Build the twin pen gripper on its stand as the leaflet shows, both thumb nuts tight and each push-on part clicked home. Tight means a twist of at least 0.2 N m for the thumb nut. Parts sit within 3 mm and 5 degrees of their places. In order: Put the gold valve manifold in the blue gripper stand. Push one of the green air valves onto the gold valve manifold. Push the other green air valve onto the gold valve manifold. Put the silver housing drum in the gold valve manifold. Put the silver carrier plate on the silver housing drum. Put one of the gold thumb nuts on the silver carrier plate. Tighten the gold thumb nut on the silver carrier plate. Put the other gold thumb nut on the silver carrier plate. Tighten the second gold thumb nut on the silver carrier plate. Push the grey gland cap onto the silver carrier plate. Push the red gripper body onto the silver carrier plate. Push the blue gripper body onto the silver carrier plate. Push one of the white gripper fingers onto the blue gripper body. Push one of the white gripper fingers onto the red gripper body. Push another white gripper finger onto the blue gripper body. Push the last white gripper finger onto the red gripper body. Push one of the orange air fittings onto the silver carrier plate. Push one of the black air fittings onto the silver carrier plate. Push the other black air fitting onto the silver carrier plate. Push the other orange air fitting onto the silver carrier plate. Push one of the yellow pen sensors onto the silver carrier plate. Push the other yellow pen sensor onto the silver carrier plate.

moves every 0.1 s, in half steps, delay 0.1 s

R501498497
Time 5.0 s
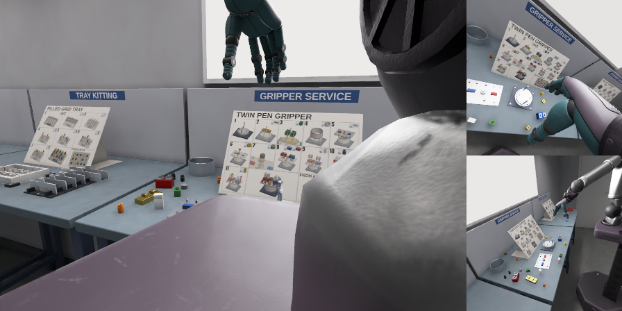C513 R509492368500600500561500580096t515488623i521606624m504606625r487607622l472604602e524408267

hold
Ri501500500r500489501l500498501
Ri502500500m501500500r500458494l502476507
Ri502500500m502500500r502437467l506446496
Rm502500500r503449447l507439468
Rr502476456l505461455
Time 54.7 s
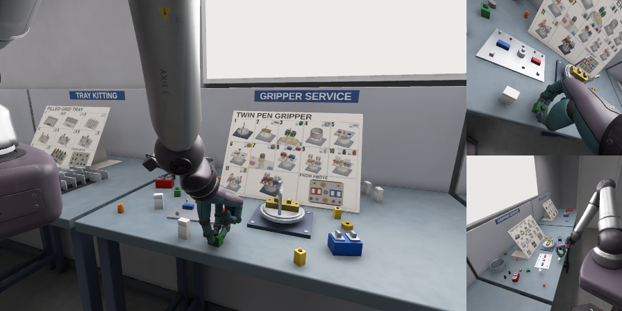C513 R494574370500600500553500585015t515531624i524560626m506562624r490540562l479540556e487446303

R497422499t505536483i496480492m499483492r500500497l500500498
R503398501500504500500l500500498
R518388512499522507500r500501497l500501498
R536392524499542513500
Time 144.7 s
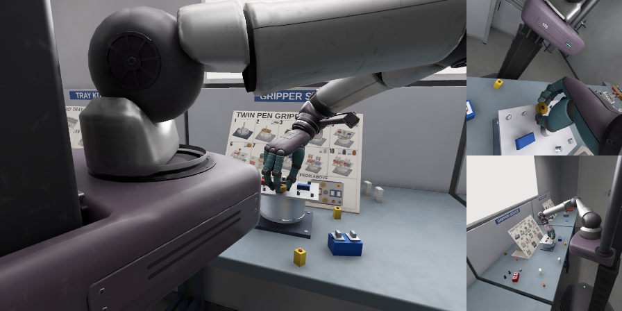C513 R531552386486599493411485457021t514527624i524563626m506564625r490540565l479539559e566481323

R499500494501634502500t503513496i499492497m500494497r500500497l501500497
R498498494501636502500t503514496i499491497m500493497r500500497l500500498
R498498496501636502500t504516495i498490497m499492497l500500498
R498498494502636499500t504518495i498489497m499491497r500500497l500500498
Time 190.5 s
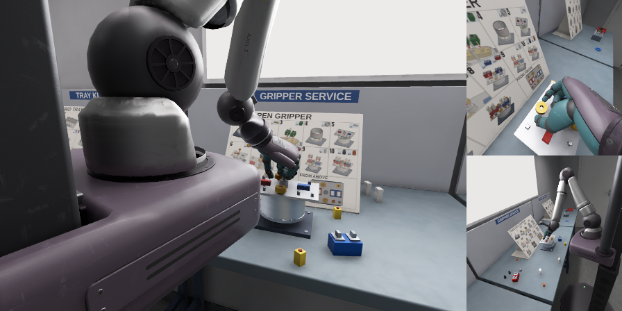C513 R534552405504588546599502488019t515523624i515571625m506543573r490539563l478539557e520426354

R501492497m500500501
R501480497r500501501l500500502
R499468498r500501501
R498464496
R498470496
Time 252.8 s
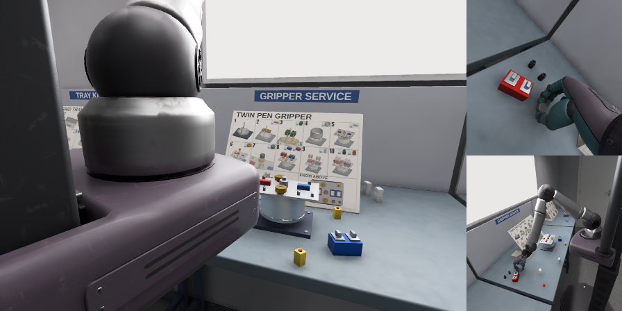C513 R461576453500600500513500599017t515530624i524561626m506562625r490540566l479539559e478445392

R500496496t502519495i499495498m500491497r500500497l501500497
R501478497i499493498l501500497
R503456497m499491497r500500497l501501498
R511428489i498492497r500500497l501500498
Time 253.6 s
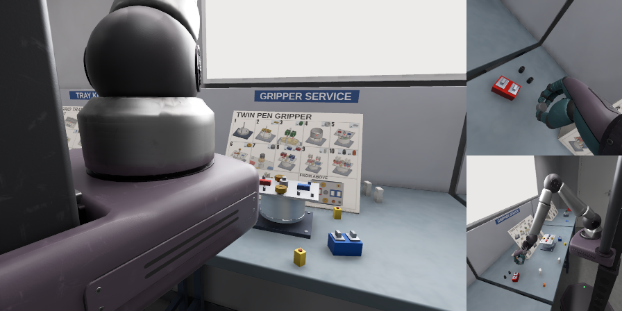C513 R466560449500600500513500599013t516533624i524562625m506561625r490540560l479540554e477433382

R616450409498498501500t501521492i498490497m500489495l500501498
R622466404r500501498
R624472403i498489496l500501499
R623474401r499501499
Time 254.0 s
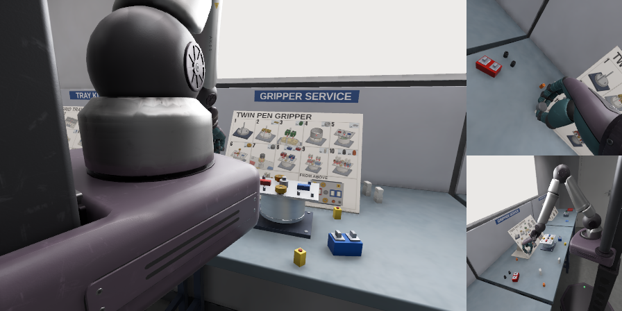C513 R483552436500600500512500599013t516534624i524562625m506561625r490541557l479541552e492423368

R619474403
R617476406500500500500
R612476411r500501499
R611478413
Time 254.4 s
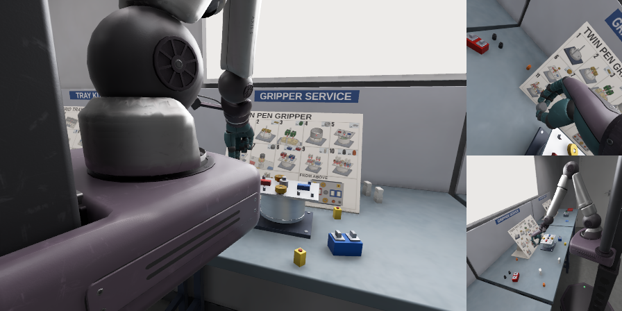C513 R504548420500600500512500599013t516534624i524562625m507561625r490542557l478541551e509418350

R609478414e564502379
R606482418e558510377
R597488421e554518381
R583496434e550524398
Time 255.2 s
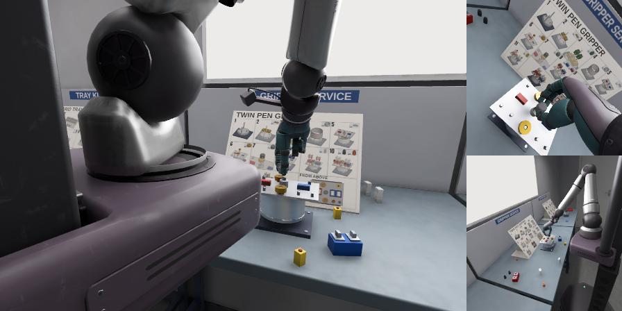C513 R534545396500600500512500599013t516534624i524562625m507561625r490542556l478541551e528422315

hold
hold
R501504497502500506500
R502508495504500509500
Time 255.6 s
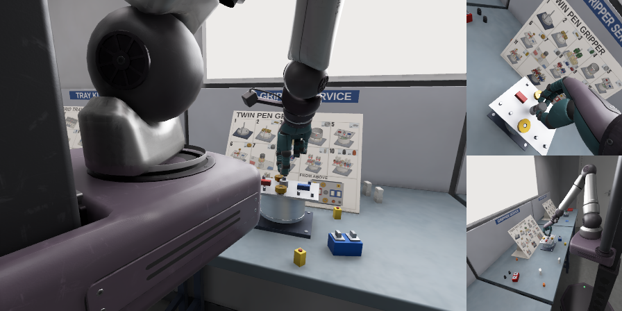C513 R535545395500600500512500599013t516534624i524562625m507561625r490542556l478541551e529423315

R502510495504500509500
R501510497
R499512498
R497512499
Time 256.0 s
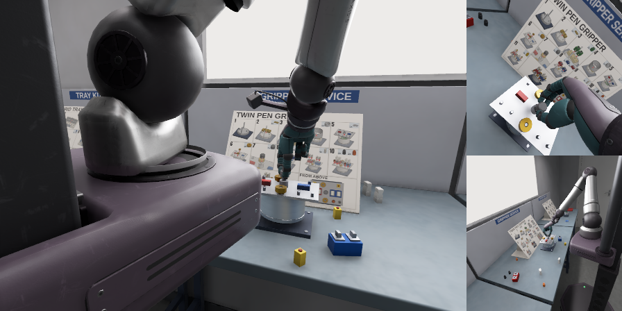C513 R535547395495600502512499599013t516534624i524562625m507561625r490542556l478541551e534427311

hold
hold
hold
R499500498
R499502498t500515495i498492498m499492497
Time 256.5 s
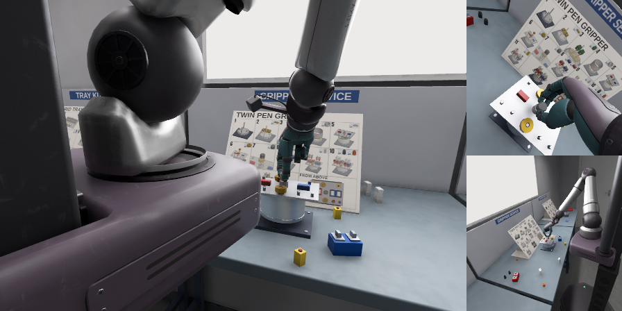C513 R535548395495600502512499599013t516534624i524562625m507561625r490542556l478541551e535427312

Rt500505499i499497499m500497499
Rt500499500i500501500m500501500
Rt500497500i500503500m501503500
R499498498t500496500i500505500m500505500
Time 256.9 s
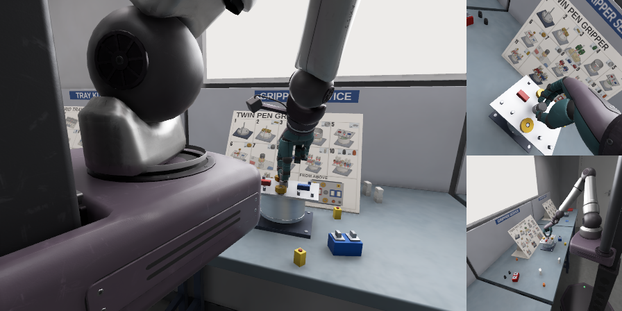C513 R535548395495600502512499599016t516532625i524563625m506562626r490542556l478541551e535428312

R499484498t500494500i500506500m500506500r500500503l500500503
R498470501t499505500i500496500m500495500r500498510l501498509
R498470501t499506500i500496500m500494500
R498480501i499495500
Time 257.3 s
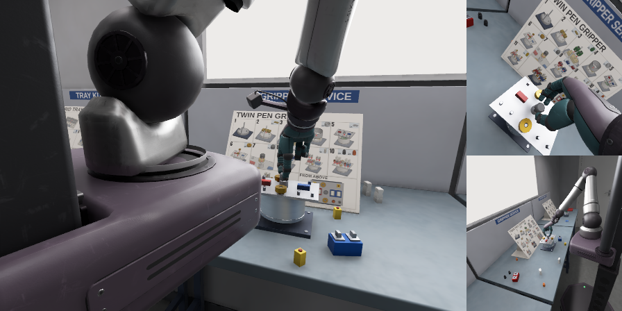C513 R535546395495600502512499599019t515530625i524565625m507564626r490541562l479540557e534427311

Rt500505500i499495500m500493499
Rt500505500i500495500
R499500498t500505500i500495500m500494500
R499502498t500505500i500495500m500495500
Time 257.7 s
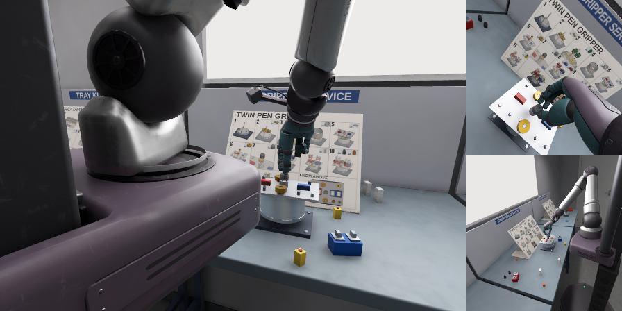C513 R535544395495600502512499599005t515537625i524559625m507556625r490540566l479539560e532425310

Rt500505500i500495500m500495500
R499502498i500495500
Ri500496500m499499500
R497504499t501510497i499496499m499496498r500500499l500500499
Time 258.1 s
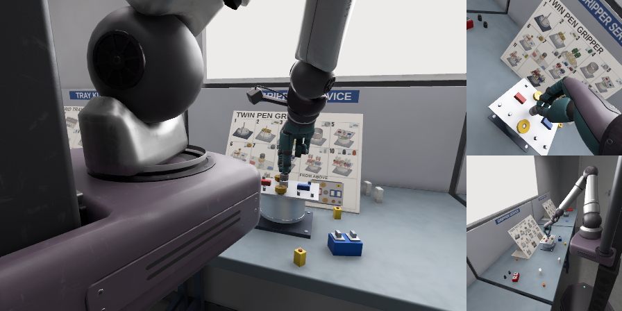C513 R535544396495600502512499599000t515541625i524554626m507551625r490540566l479539560e532426310

R497506499t501515494i498494497m499493496r500500497l500500497
R497508499t501509496i499497498m500496498
R499512498t501509497r500500497
R499516498l500500498
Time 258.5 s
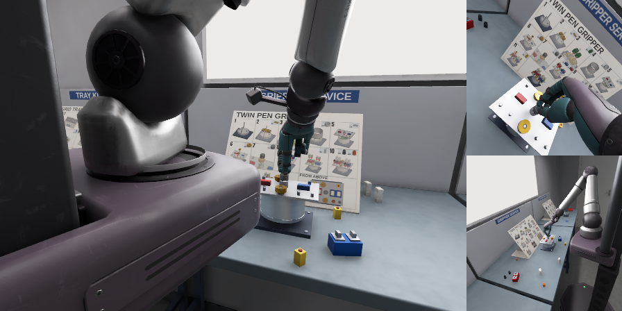C513 R535545396495600502512499599000t515542625i523553625m506550624r490540564l479539558e532426311

R499520498
R499524498t501509497
R499528498
R499530498
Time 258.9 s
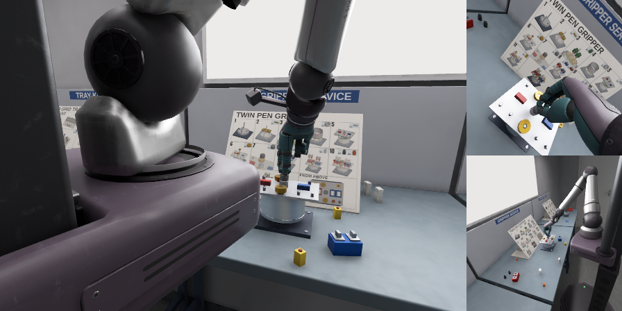C513 R535545395496600502512499599000t515542625i524553625m506549624r490540562l479539556e533426311

hold
hold
R499522498
R499514498i499497499r500501500
R499506498t501504498i500501500m500503500r500500501l500500501
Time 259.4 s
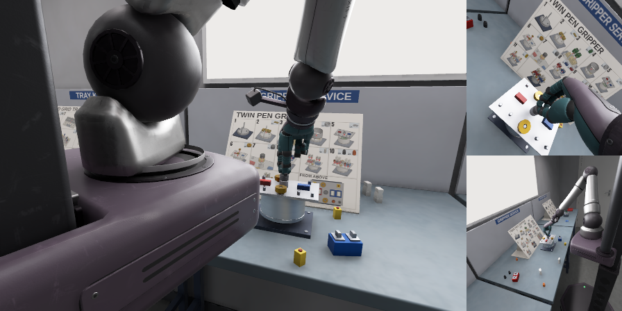C513 R535545396496600502512498599000t515541625i524553625m506549624r490540562l479539556e533426312

R499498498t500493499i501509500m500512501r500500502l500500502
R499494498t500486500i501513501m501516501r500499503l500500504
R499492498t500484500i500513500m500517501r500500502l500500502
Rt500490500i499507500r500500502l501500502
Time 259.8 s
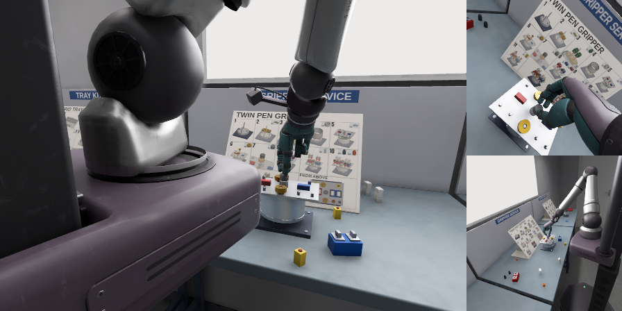C513 R535545396495600502512499599015t515532624i525563625m507562625r490540564l478539559e532426311

Rm499504500
R499500498
Rm500499500
hold
R499502498
R499516498
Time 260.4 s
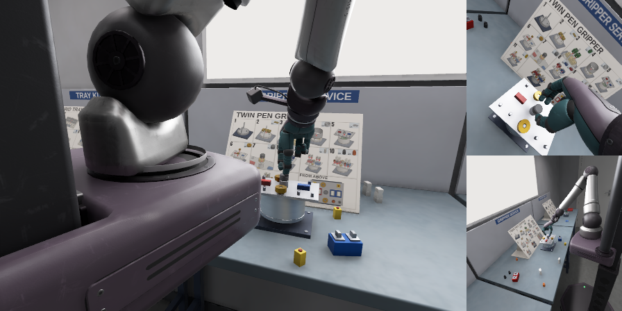C513 R535544395495600502512499599027t515526624i523567625m506568625r490540566l479539560e532425310

R499530498t500504500i500496500m500496500
R497528499
R497518499t500504500i500496500m500496500
Rt500503500i500496500m500496500
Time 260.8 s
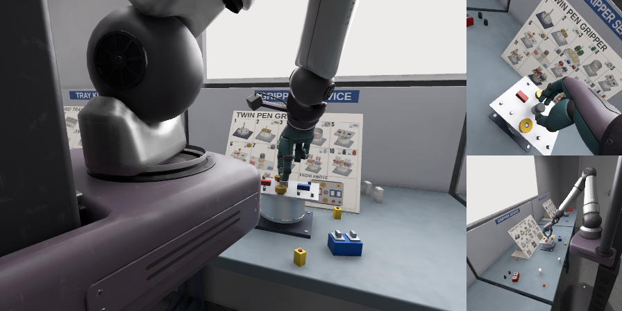C513 R535547395495600502512499599023t515527624i523565625m506566625r490540566l479539560e535427312

R499500498t500503500i500496500m500496500
Rt500503500i500501500m500496500
Rt500503499i500498499m500499499
Rt501511497i499494498m500496498r500500498l500500498
R499500498t501514495i499492497m500495497r500500497
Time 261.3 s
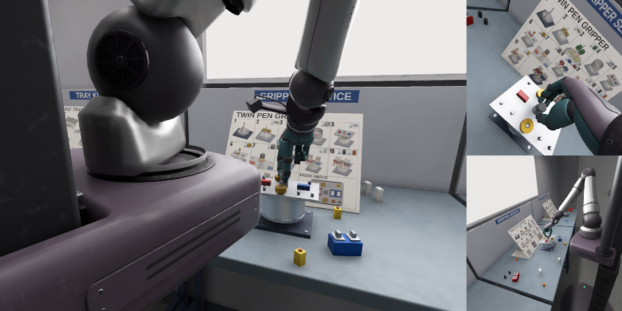C513 R535549396495600502512499599017t515531624i524563625m506562625r490540566l479539560e535428313

Rt501513496i499493498m500494498l501500497
Rt502513496i499492498r500500497
Rr500500497l501500497
hold
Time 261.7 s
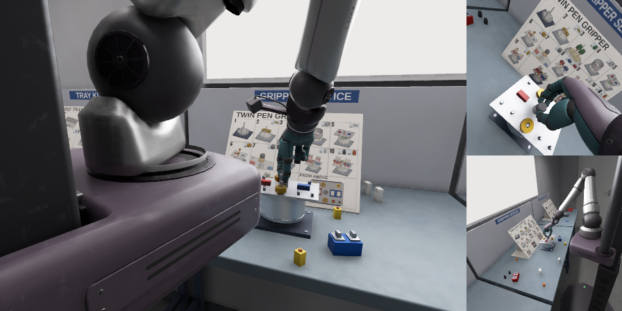C513 R535549395495600502512499599014t515532624i524562625m507561625r490540563l479539557e535428313

Rr500500497l500500498
Ri498493498l500500498
hold
Rr500501498l500501498
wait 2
R499498498t502512497i499493498r499501499l500501499
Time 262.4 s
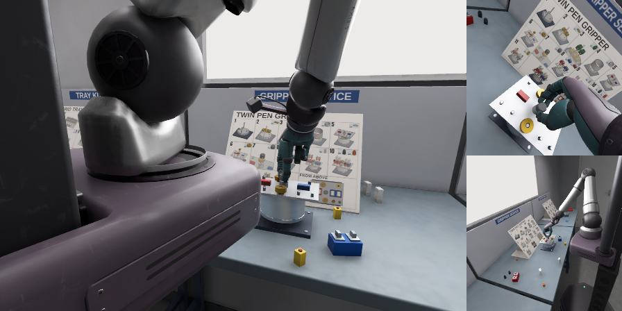C513 R535549395495600502512499599014t515532624i524561625m507561625r491541557l479540552e535428313

R499496498t502511497
Ri499494498l500501499
R499496498r500501499
Rm499496498
hold
Rt502513496i498493498m499494498r500501499
Rt502516495i498491497m500493497
hold
R499500498t502512497i499493498m500495498
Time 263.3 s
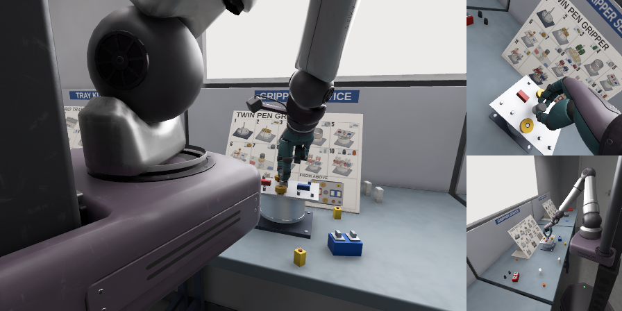C513 R535549395495600502512499599014t515532624i524562625m506560625r490543556l478542551e535428313

Rt501504499i500498499m500498499
Rt500499500i500501500m500501500
Rt500497500i500504500m500504500
Rt500496500i500505500m500505500
R499500498
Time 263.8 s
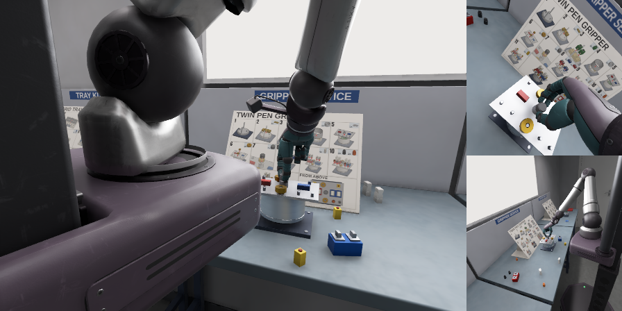C513 R535549395495600502512499599018t515530624i524563625m506562625r490543556l478542551e535428313

Rm500503500r500499502l500499501
Rt500499500m500502500r500498506l501497503
Rt500499500r500499504l500498505
Rr500499503l500499503
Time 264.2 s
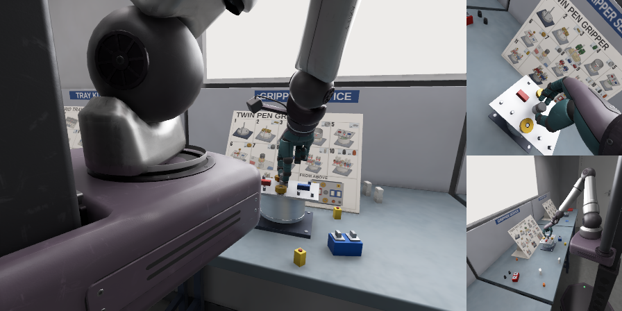C513 R535549395495600502512499599025t515527624i524567625m506566625r490541558l478540552e535428313

Rr500499505l500500502
Rl501500502
Rr500500504
Rl500500502
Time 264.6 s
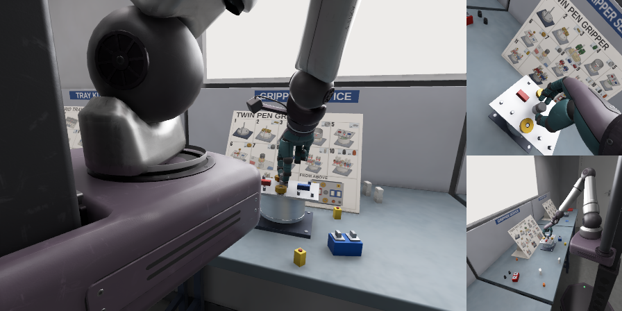C513 R535549395495600502512499599026t515527624i524567625m506567625r490540563l478539556e535428313

Rr500500501l500500502
hold
R497488499l500500502
R494472501
R473462509t500490500i500510500m500510500
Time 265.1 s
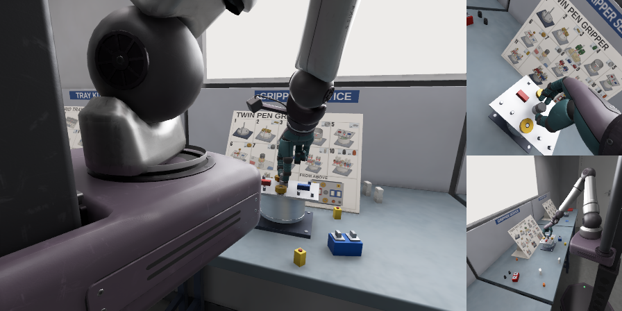C513 R535548396495600502512499599026t515527624i524567625m506567625r490540566l478539559e535428313

R442466523500498500500
R407482538
R380498549499498498500
R367510555499498498500e433468622
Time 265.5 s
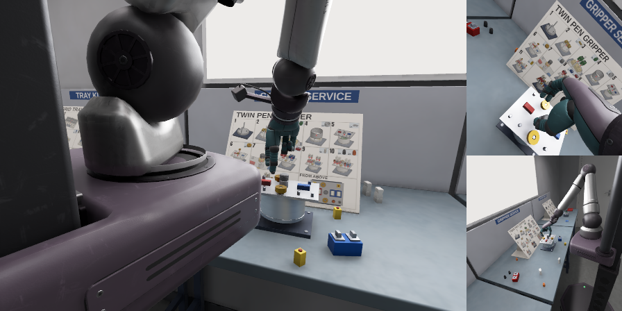C513 R527543399495600502511499599044t515518624i524577625m506576625r490540566l478539560e528422316

R363514557501496497500e436480621
R367516555e442492614
R369518556499496498500e436498615
R369518560499496498500
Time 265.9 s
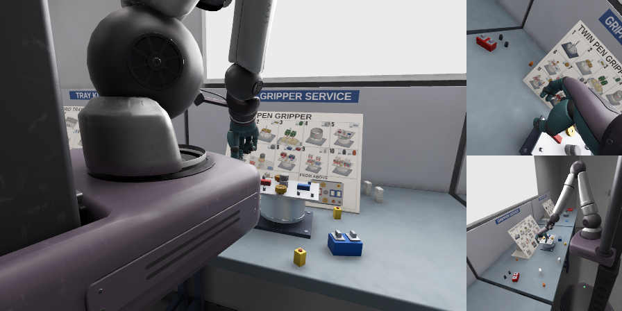C513 R502546410496600501510499600045t515517624i524577625m506577625r490540566l478539560e517418337

R369518569499496498500
R367518575501496497500
R368518583501496497500
R371520590501496497500e408530594
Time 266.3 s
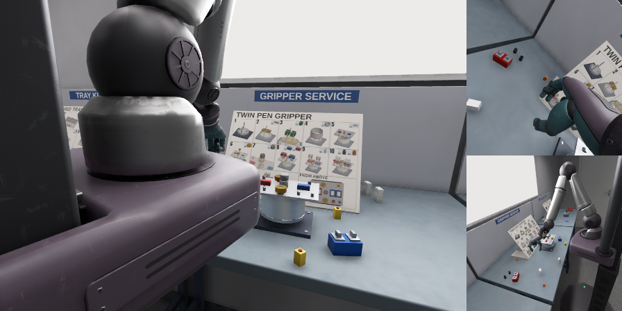C513 R480549423497600500508500600045t515517624i524577625m506577625r490540566l478539560e504419356

R379518598499496498500e408536585
R385518602499496498500e409542578
R391520606e411548571
R398526602501496497500e418554568
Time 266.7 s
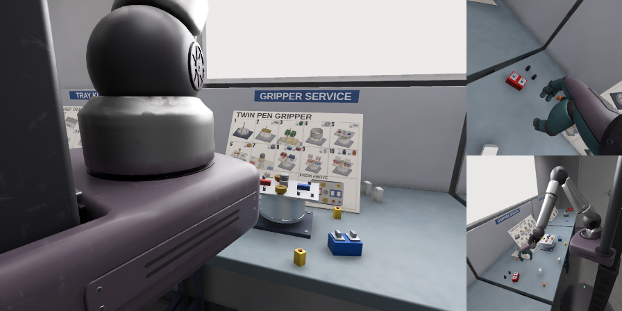C513 R460553440499600500505500600045t515517624i524577625m506577625r490540566l478539560e488425372

R414534589
R433540572
R457542547
R474538526
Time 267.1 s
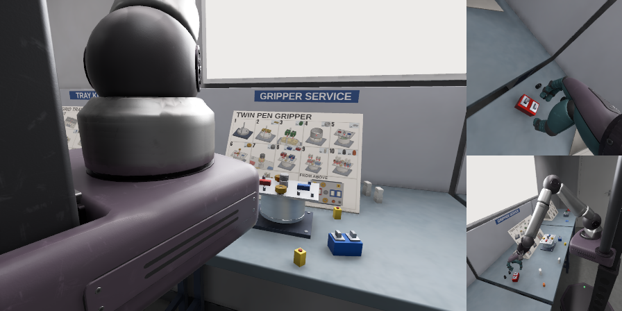C513 R445559455500600499504501600045t515517624i524577625m506577625r490540566l478539560e476434383

R489526509
hold
hold
hold
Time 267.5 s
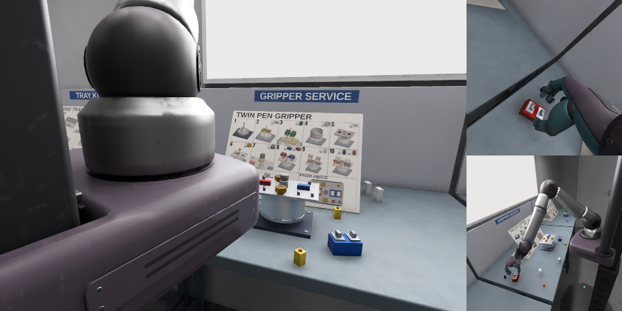C513 R443564458500600500504500600045t515517624i524577625m506577625r490540566l478539560e474440388

hold
R501500497
R501510497
R500522496
R500532496500498500500
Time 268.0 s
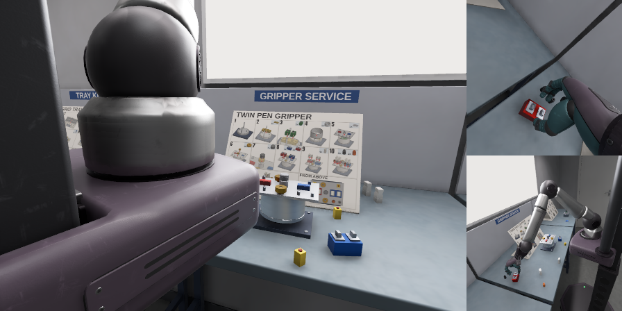C513 R443565458500600500504500600045t515517624i524577625m506577625r490540566l478539560e474440388

R500536496
R501534497
R501530497t500506500i500495500m500496500
R501522497
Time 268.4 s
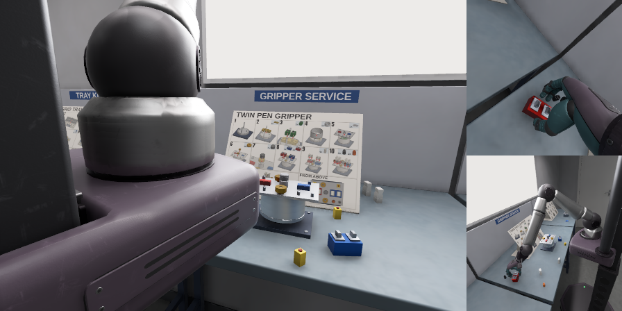C513 R443571458500600500503500600045t515517624i524577625m506577625r490540566l478539560e475444391

R501516497i500495500m500496500
Rt500504500i500495500m500496500
Ri500495500m500496500
Rt500498500i499500500m500496500
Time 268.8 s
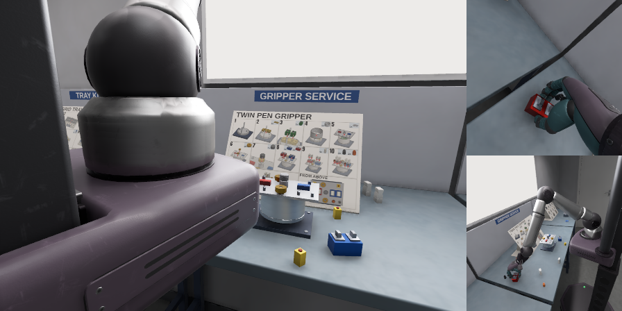C513 R443574458500600500503500600034t515522624i524571626m506571625r490540566l478539560e475447393

Rt500502500i499498500m500499500
Rt501511498i499494499m500496499r500500498l501500498
Rt502520495i499490497m500493497r500500497
Rt502522494i499489497m500491497l501501497
R501496497t502525492i499487496m500489496r500500497l501500497
R501480497t503534487i498482495m499485494r500500497
